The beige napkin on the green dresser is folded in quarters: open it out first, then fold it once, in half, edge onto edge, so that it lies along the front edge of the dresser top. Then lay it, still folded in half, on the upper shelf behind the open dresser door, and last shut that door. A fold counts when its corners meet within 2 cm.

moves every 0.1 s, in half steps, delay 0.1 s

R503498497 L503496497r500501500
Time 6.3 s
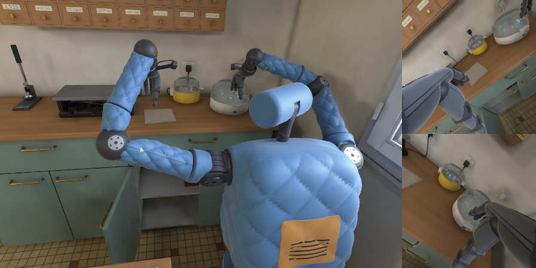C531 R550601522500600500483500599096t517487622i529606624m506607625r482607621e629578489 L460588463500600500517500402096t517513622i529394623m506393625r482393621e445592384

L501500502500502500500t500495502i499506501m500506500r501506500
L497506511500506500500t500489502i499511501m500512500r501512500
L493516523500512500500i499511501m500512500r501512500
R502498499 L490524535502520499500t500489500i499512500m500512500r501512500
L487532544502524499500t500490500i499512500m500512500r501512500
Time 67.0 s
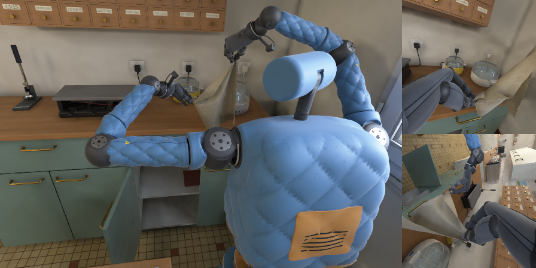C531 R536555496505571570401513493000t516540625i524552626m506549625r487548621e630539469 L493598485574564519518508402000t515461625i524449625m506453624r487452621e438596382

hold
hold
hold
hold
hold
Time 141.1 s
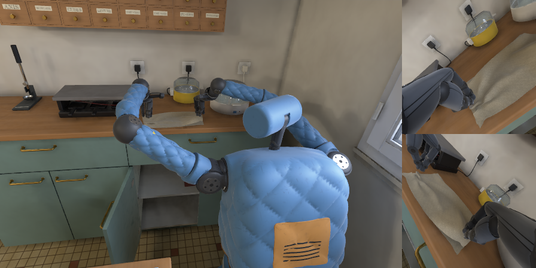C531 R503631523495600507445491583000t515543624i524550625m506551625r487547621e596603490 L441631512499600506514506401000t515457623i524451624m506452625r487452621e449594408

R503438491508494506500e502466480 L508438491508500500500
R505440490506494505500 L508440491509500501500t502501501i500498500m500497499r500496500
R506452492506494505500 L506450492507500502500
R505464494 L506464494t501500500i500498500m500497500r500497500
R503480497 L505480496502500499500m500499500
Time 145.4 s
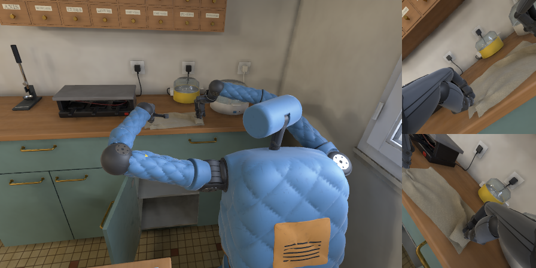C531 R504637524498600504452496587000t515543624i524550625m506551625r487547621e595603488 L445637504493591541515542411000t515457622i524447625m506449625r487449621e446606385

R499524509 L503510495
R500516506 L503506497
R501506502 L503502497
hold
hold
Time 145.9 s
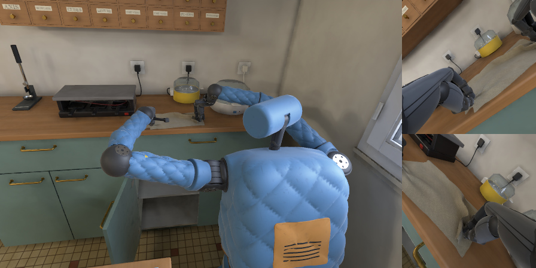C531 R504642526499600503453497588000t515543624i524550625m506551625r487547621e594606489 L445640503493591541515542411000t515457622i524447625m506449625r487449621e446606383

L501496497
hold
L501500497
L501504497
L503506497
L503504497
hold
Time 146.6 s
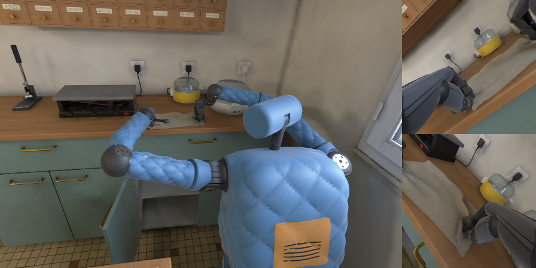C531 R504642526499600503453497588000t515543624i524550625m506551625r487547621e594606489 L445641503493591541515542411000t515457622i524447625m506449625r487449621e446607383

Lt501496498i499506498m500505499r500504500
Lt502488495i499511496m500507498
Lt503481492i499515494m500509497
Lt503481493
L502498499
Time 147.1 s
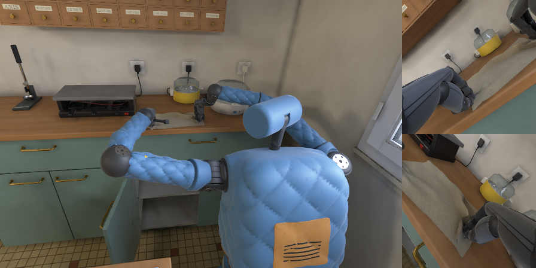C531 R504642526499600503453497588000t515543624i524550625m506551625r487547621e594606489 L445641503493591541515542411000t515457622i524450624m506451625r487452621e446607383

L502500499t504481493
L499500498m500508496
L497500497i499514494
L493498498t504481492
L491500499
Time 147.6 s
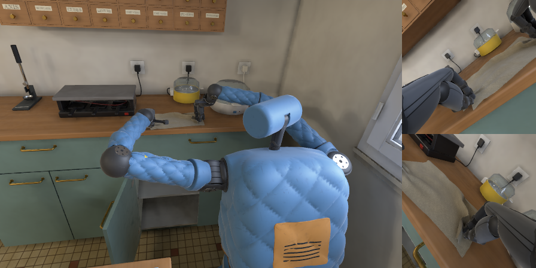C531 R504642526499600503453497588000t515543624i524550625m506551625r487547621e594606489 L445642503493591541515542411000t515456622i524449625m506451625r487453621e446607383

L489500497
L489500497
L487500498
L486502496
L486504496
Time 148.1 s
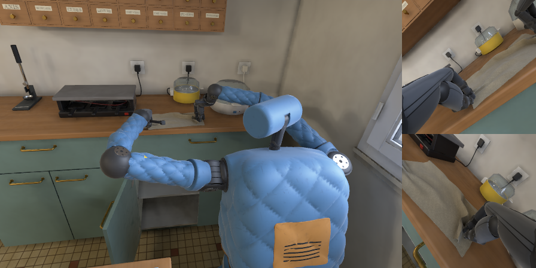C531 R504642526499600503453497588000t515543624i524550625m506551625r487547621e594606489 L441643503493591542515542411000t515456622i524449625m506451626r487453621e446608383

L489504497
L491504499
hold
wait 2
Rt504519492i499488495m500494497r500501500 L501502497t504484493i499513494m500507496r500499500
R503496497t503507496i500498498m500502498r499508500 L501500497t502496498i500503498m500497499r499492501
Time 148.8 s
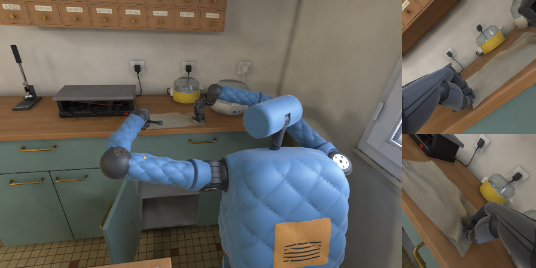C531 R504642526499600503453497588000t515543624i524550625m506551625r487547621e594606489 L439643503493591542515542411000t516455622i524449625m506450626r487453621e446608383

Rt502489500i501513500m500513500r499516500 L501496497t501513501i501489500m500490499r499484501
R503494497t502481500i502518500m500517499r498519501 L501494497t501521501i501487499m500479501r498481501
R503494497t501480501i501515501r499512500 L502490499i502484500m500484500r499488499
R503492497t500487500i501511500m500509500r499509500 L503490497t500519502m500489500r499492499
R503492497 L504492499498500501500t500515502r500495499
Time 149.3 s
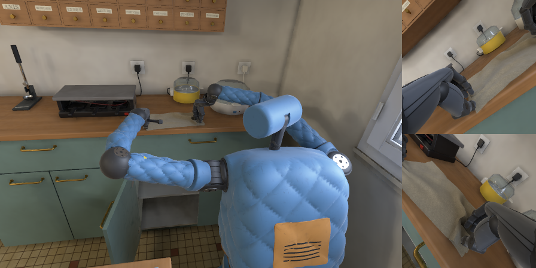C531 R504641526499600503453497588024t517526624i525567625m506567624r486566622e594606489 L438641503493591542515542411019t517469622i525434625m506432625r486434622e446608383

R503492497t500499500 L503490503496500499500t500513501
R502484499503500503500 L503484516487500498500t500511501i500499500
R500476500508498504500 L504476526478500496500
R501472502510496505500 L505472530474498496500t500499500
R501470502510496505500 L503472530474498496500t500494500e509450575
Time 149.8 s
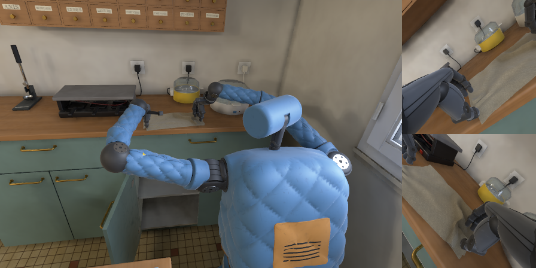C531 R503638526497600507452493587029t517524623i526570625m506570624r485570621e594604489 L439638507495595530516530406037t517484624i526430625m506430625r485430621e443608390

R503474501508498506500 L505474528478500496500
R502480499506498505500 L507478523482502497500
R502486499 L506488513t500498500
L506494505497500499500
hold
